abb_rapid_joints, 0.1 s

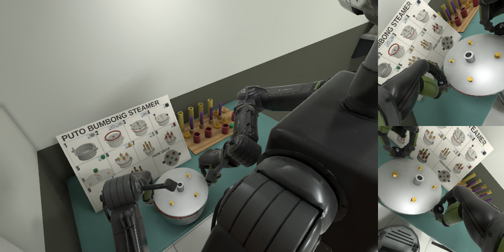R joints 67 2 -98 125 33 -115 114, 289 59 923, 0 0 -100, 100 1 0, 10, tips 14 29 124, 17 64 125, 7 45 63, -10 43 56, -22 42 51. L joints -1 37 6 131 52 -87 -9, 370 254 923, 1 0 -100, -82 57 -1, 13, tips 21 -33 124, 24 -60 125, 6 -61 125, -10 -43 56, -21 -42 51. Torso joints 463. Base. Camera 11 356 1470, 61 -49 -62, -66 -75 -6
T_ROB_R: MoveAbsJ [67.0,1.8,-98.1,125.3,32.8,-114.8,114.1], vmax, fine, tool0;
T_ROB_R: g_MoveTo 10.4;
T_ROB_R: Set_thumb [14.4,29.1,123.8];
T_ROB_R: Set_index [16.6,63.5,124.9];
T_ROB_R: Set_middle [6.8,45.4,62.7];
T_ROB_R: Set_ring [-9.8,42.6,55.9];
T_ROB_R: Set_little [-21.6,41.8,51.2];
T_ROB_L: MoveAbsJ [-1.5,36.7,5.9,131.1,52.3,-86.8,-9.4], vmax, fine, tool0;
T_ROB_L: g_MoveTo 12.7;
T_ROB_L: Set_thumb [21.3,-32.9,123.9];
T_ROB_L: Set_index [24.1,-59.9,125.2];
T_ROB_L: Set_middle [6.0,-61.4,125.4];
T_ROB_L: Set_ring [-10.0,-42.9,55.9];
T_ROB_L: Set_little [-21.5,-41.7,51.1];
Set_torso [463.4];
Set_base [0.0,0.0,0.0];

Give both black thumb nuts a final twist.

T_ROB_R: MoveAbsJ [66.8,1.6,-98.0,125.1,32.9,-115.0,114.2], vmax, fine, tool0;
T_ROB_R: g_MoveTo 0.0;
T_ROB_R: Set_thumb [25.7,51.1,115.9];
T_ROB_R: Set_index [18.3,46.2,118.8];
T_ROB_R: Set_middle [6.7,44.9,62.8];
T_ROB_R: Set_ring [-9.9,42.6,55.8];
T_ROB_R: Set_little [-21.3,41.5,51.4];
T_ROB_L: MoveAbsJ [-1.5,36.8,5.9,131.0,52.5,-86.8,-9.6], vmax, fine, tool0;
T_ROB_L: g_MoveTo 0.4;
T_ROB_L: Set_thumb [10.4,-47.3,118.9];
T_ROB_L: Set_index [22.2,-52.0,123.2];
T_ROB_L: Set_middle [6.5,-53.3,122.2];
T_ROB_L: Set_ring [-10.5,-42.5,56.2];
T_ROB_L: Set_little [-21.0,-41.7,51.2];
Set_base [0.0,-0.1,0.0];
